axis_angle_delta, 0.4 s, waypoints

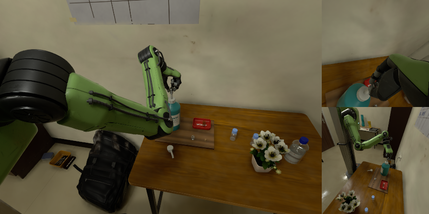R 515 -438 268, 0 0 -100, 38 -93 0, 9, tips 15 33 124, 24 55 126, 6 59 125, -10 42 58. Base. Camera -200 -377 729, 78 0 -62, -6 -100 -6

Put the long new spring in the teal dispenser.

position: 0.0 0.1 -0.9; rotation: 0.09 0.04 0.99 0.5; gripper: 0.0; thumb: 0.0 0.6 -0.1; index: 0.0 -0.2 -0.1; middle: 0.0 -0.3 -0.1; ring: 0.0 0.0 0.0
base: 0.0 0.0 0.0
